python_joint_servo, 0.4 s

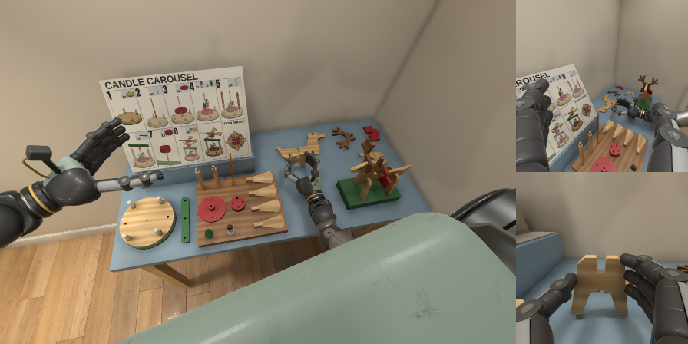R joints -17 21 -14 85 28 18 111, 540 -358 79, 99 -12 -1, -12 -99 8, 59, tips 0 -41 144, 23 31 146, 0 36 146, -23 37 146. L joints 4 30 10 127 -67 11 138, 476 97 414, 36 -93 -7, -93 -36 -5, 126, tips 0 76 145, 23 -74 147, 0 -74 147, -23 -74 147. Torso joints 863. Base. Camera 118 -26 777, 51 -20 -83, -37 -93 0
right.servo_j([-0.302, 0.361, -0.243, 1.477, 0.481, 0.312, 1.942])
right.gripper.move(0.059)
right.move_thumb(0.000, -0.041, 0.144)
right.move_index(0.023, 0.031, 0.146)
right.move_middle(0.000, 0.036, 0.146)
right.move_ring(-0.023, 0.037, 0.146)
left.servo_j([0.077, 0.516, 0.181, 2.208, -1.175, 0.185, 2.417])
left.gripper.move(0.126)
left.move_thumb(0.000, 0.076, 0.145)
left.move_index(0.023, -0.074, 0.147)
left.move_middle(0.000, -0.074, 0.147)
left.move_ring(-0.023, -0.074, 0.147)
torso.move(0.863)
base.move(0.000, 0.000, 0.000)

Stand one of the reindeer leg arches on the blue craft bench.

right.servo_j([-0.288, 0.346, -0.247, 1.434, 0.494, 0.344, 1.923])
right.gripper.move(0.044)
right.move_thumb(0.000, -0.009, 0.137)
right.move_index(0.023, 0.019, 0.144)
right.move_middle(0.000, 0.017, 0.143)
right.move_ring(-0.023, 0.016, 0.142)
